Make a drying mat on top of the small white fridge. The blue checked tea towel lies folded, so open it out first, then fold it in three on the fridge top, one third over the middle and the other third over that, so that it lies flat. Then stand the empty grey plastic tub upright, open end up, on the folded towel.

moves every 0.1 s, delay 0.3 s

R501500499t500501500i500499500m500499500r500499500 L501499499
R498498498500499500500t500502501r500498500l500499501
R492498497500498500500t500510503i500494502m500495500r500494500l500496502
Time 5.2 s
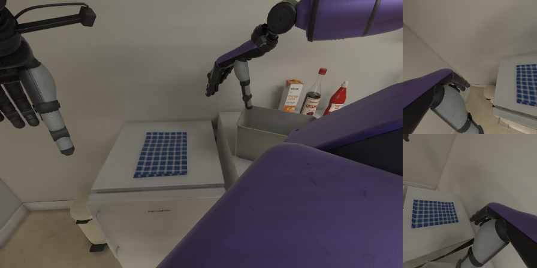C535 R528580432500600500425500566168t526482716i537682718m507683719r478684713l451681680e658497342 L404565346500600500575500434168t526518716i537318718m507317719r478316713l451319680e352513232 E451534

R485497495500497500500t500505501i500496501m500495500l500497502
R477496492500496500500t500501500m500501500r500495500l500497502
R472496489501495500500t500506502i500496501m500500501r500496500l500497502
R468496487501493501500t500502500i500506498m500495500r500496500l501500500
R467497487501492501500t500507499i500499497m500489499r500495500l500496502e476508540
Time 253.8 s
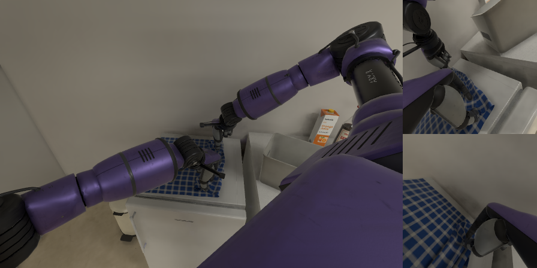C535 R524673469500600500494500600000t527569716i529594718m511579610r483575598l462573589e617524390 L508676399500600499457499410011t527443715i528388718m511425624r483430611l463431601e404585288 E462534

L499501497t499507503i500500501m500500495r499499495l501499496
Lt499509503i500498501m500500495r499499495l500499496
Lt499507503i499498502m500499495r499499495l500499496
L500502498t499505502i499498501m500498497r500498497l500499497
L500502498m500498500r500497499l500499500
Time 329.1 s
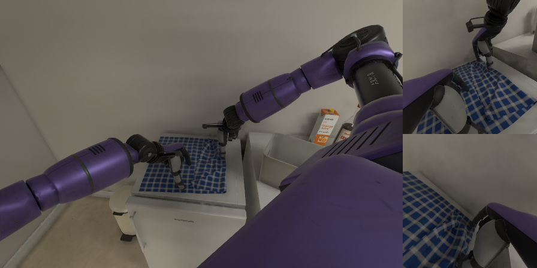C535 R531676469500600501505499600078t526511717i526655720m511577627r483570614l463569602e620526389 L479675413534594495486500401095t526501718i526335720m511424630r483429616l463431604e383587281 E462534

L494498498
L496499498
L498499498
hold
L500499499
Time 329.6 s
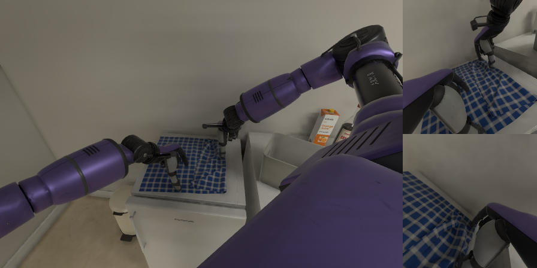C535 R531676469500600501505499600078t526511717i526655720m511577627r483570614l463569602e620526389 L475675413534594495486500401095t526501718i526335720m511424630r483429616l463431604e381587280 E462534

hold
hold
hold
hold
hold
L501499499
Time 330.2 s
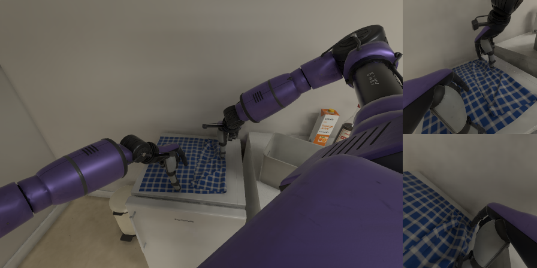C535 R531676469500600501505499600078t526511717i526655720m511577627r483570614l463569602e620526389 L474675413534594495486500401095t526501718i526335720m511424630r483429616l463431604e380587280 E462534

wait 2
R502496498 L500494498
R502489497499499500500 L498488497
R501480496499498500500 L496480496
R500475496499497499500t500495501i500504500m500500503r500500502l500499502 L494477495
R499477495499495499500t500487501i500512500 L491479494
R498483493499494500500t500496500i500503499 L488485494e494503497
R498487489500492500500t500496500i500503500 L488488493499500500500
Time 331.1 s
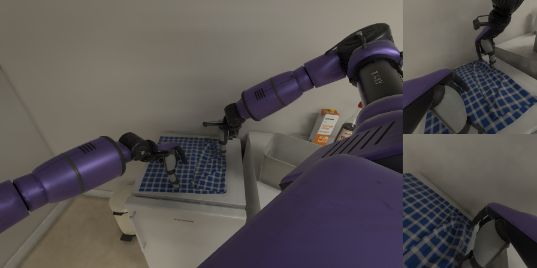C535 R531672468499600500504500600076t526512717i526653720m511577627r483570614l463569602e622525387 L474671412534594495486500401095t526501718i526335720m511424630r483429616l463431604e378584279 E462534

R498489486500490499500t500502500i500498500 L487490491499500501500
R495488484500488500500t500502500i500497500m500500499 L487489491500500502500
R494489483499487500500t500510500i500489500m500500496r500500497l500501497 L485491490
R494491481499486500500t500503500i500496500m499500500r499500500l500501500 L484493491499500502500
R493492481499485500500t500506500i500493500m500500501r500500501l500500501 L484494492499500503500
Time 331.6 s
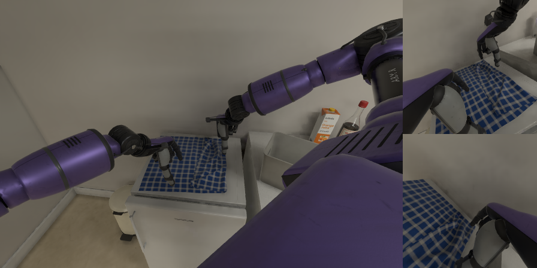C535 R529662463500600500490500600089t526503718i526661720m511577630r483570616l463568604e630522383 L467662410533594496487501401095t526501718i526335720m511424630r483429616l463431604e371579277 E462534

R493492478499484500500t500508500i500496500m500500502 L484494491499500504500
R492492477499484501500t500510500i500493500e491488502 L485493489499500503500
R492494476499484501500t500510500i500490500 L484493489499500503500
R492495477499484500500t500502500i500496500m500500499r500500499l501500499 L484494490499500504500
R493496477499484500500t501512499i501486499m500500495r500501496l501501496 L485496491499500504500
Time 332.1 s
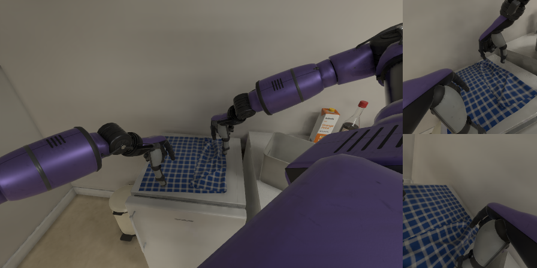C535 R524657453500600500460500592071t526516718i526649720m511577630r483570616l462568604e639521377 L458658405528596497488501401095t526501718i526335720m511424630r483429616l463431604e362574272 E462534

R493496478499484500500t500504500i500494500m500500501r499500500l501500500 L486496492499501503500
R493497478499485500500t500510500i500495500m500500502r500500502l500500502 L488496492499501502500
R492498478499485501500i499496500m500500503 L488496493499500502500
R492499478498486500500t500503500 L489497494499500502500
R492499478498486500500t500503500i500495500 L491498495500500502500
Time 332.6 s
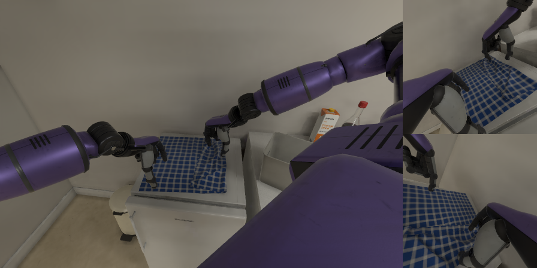C535 R518656441500600501433500575052t527527718i527635719m511576629r482570614l463569603e639516375 L449656401523597498488501401095t526501718i526335720m511424630r483429616l463431604e356571269 E462534

R491499476499486500500t500504500i500495500 L492498495500500502500
R491500475499485500500t500505500 L491498495499500502500
R491501475499485500500t500506500i500495500 L492497495499501502500
R489501477499485501500t500507500i500496500 L493497495
R490503475499485500500t500506500i500495500 L492498495500500502500
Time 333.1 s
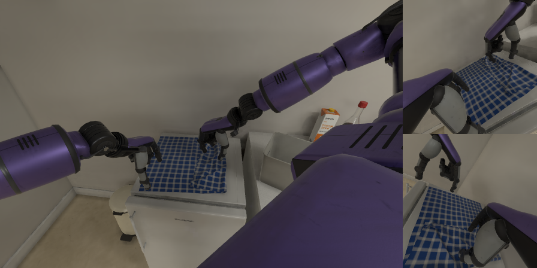C535 R513656429500600500415500553041t527535718i527628719m511576630r483571616l463569604e628502375 L443655399519598499489501401095t526501718i526335720m511424630r483429616l463431604e352569267 E462534

R490503475499485500500t500506500i500495500 L493497495500500502500
R491504475499486499500 L493497495500500502500
R491505476498486499500t500504500i499495500e431484511 L493497496
R491506477498486500500i499495500 L494498496499500501500
R491506478499486500500t500507499i500494499m500500498r500500498l500500498e452500512 L493498496
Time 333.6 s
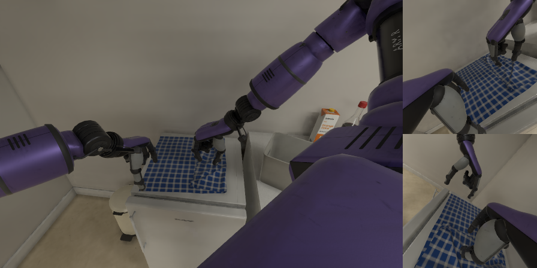C535 R507657418499600501404499528029t526544718i527622719m511576630r483571616l463569604e610489377 L439654397517599498488500401095t526501718i526335720m511424630r483429616l463431604e350567265 E462534

R493506480499487500500t500502500i500496500m499500500r499500500l501500500e461505512 L493498495500500501500
R494506481499488500500t500505499i500494499m500500499r500500499l501500499e467508512 L492498495
R496507482499489500500t501513497i502486497m500500495r500501495l500501496e472511512 L492499495500500501500
R497509484499490500500t500501500i500499500m500500501r500500501l500500501e478514513 L491500496
R499514487499491500500t500503499i500497499m500501500r500500499l500499500e483521516 L492500497
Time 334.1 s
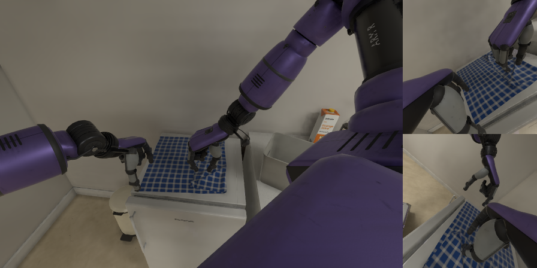C535 R501661406500600500400500499019t526551718i527615719m511576629r482571615l463569604e592485380 L434653395515599499488501401095t526501718i526335720m511424630r483429616l463431604e347566262 E462534

R500518490499493500500t499495502i498504502m500500504r500499503l500499503 L493499497
R501518493500496501500t500501500i499499500m500500501r500500501l501500500 L495500496
R500513496500498501500t501509498i501491498m500500496r500501496l501501497 L496499497
R501506497t500498500i499500500m500500501r500500501l500500501
Ri499504501
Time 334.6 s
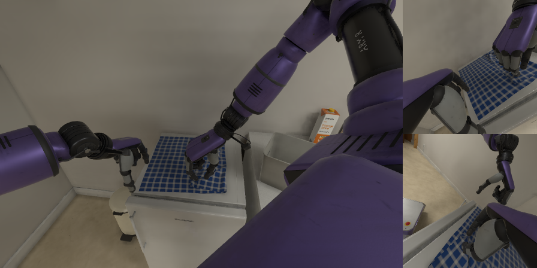C535 R499668399501600500402501481012t526555717i527610719m511576629r483570615l463568604e590492384 L429653394514599499488501401095t526501718i526335720m511424630r483429616l463431604e344566260 E462534

R501499499t499493502
hold
hold
hold
R501500499
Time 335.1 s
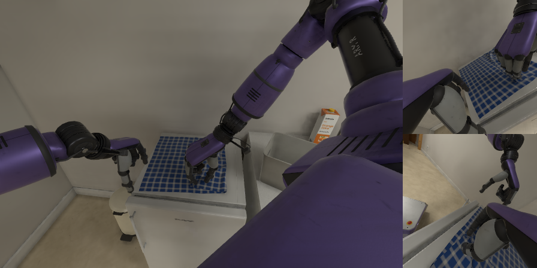C535 R499671398501600499402500480014t526553717i527611719m511576630r483570616l462568605e591494386 L428653393514599499488500401095t526501718i526335720m511424630r483429616l463431604e344566260 E462534

hold
R501500500
hold
hold
hold
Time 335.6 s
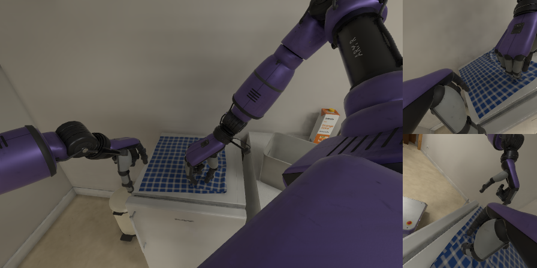C535 R499671398500600499402500480014t526553718i527611719m511576630r483570616l462568605e591495386 L428653393514599499488500401095t526501718i526335720m511424630r483429616l463431604e344566260 E462534

hold
R501500499
R502502499
R502503499
R502503500
R501504500
R501505499501499501500
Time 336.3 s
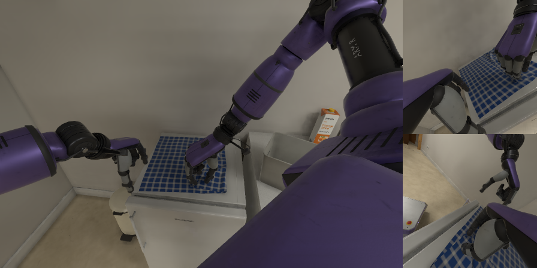C535 R499672398500600499402500480014t526553718i527611719m511576630r483570616l462568605e591496386 L428653393514599499488500401095t526501718i526335720m511424630r483429616l463431604e344566260 E462534

R502505499
R502504499
R501503499
R501502499
R501499499
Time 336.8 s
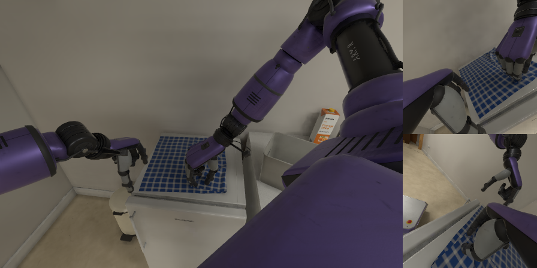C535 R499675398500600500402500480014t526553718i527611719m511576630r483570616l462568605e592499388 L428653393514599499488500401095t526501718i526335720m511424630r483429616l463431604e344566260 E462534

hold
hold
Ri499501501
hold
hold
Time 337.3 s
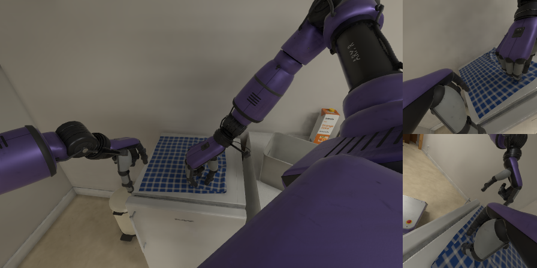C535 R499675398500600500402500480014t526553718i527610719m511576630r483570616l462568605e593499388 L428653393514599499488500401095t526501718i526335720m511424630r483429616l463431604e344566260 E462534

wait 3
R501501500
Ri500501500
Rt500497500i499504500
R500500499
R499500499t500495500i499507500
R499501499t500495500i499507500
R499501499t500493500i499509500
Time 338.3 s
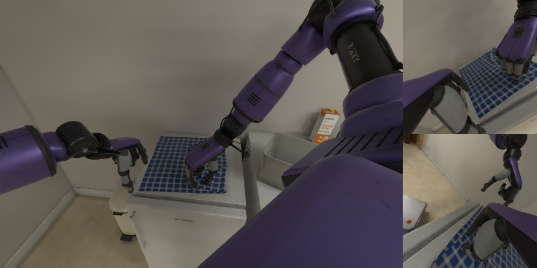C535 R499675398499600500402499480015t526552718i527611719m511576630r483570616l462568605e593499388 L428653393514599499488500401095t526501718i526335720m511424630r483429616l463431604e344566260 E462534

R499500499t500493500i499508500
R499500499t500492500i499510500
R498501498t501494500i500508500
R498501498t501493500i500508500
R499500499t501494500
